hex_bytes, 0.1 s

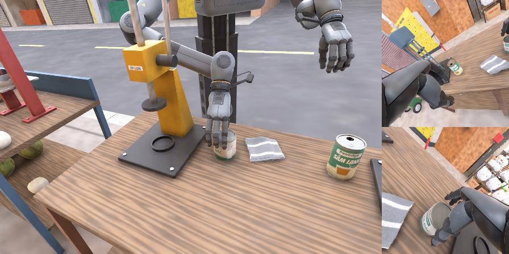R 66 414 570, 1 100 -2, -30 -1 -95, 96, tips 17 -10 123, 29 107 123, 6 102 125, -18 102 121. L 428 268 702, -1 99 -13, 3 13 99, 40, tips 17 -18 124, 26 -75 125, 6 -75 125, -15 -75 121. Camera 502, -6 55 83, 100 10 0

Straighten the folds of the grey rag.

80080178B80080080000080080080080080080080080080080080080080080080080080080094F800800800800800800800800800800800800
